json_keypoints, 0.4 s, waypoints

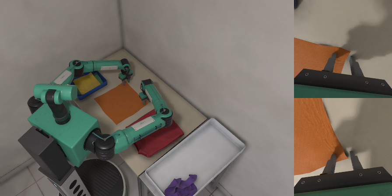R 672 -129 13, -2 1 -100, 88 -47 -2, 40. L 754 125 13, -2 1 -100, 96 -27 -2, 40. Base. Camera -300 -748 1543, 52 33 -79, 53 -85 0
{"right": {"points": [674.3, -130.6, 132.8, 645.8, -115.3, 13.4, 698.9, -143.6, 12.2]}, "left": {"points": [756.4, 124.3, 132.7, 782.4, 117.0, 12.0, 725.0, 133.1, 13.4]}, "base": [0.0, 0.0, 0.000]}

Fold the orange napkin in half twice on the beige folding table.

{"right": {"points": [673.8, -130.1, 123.9, 645.2, -115.0, 4.5, 698.3, -143.3, 3.4]}, "left": {"points": [756.1, 124.5, 123.8, 781.8, 117.3, 3.1, 724.4, 133.4, 4.7]}}
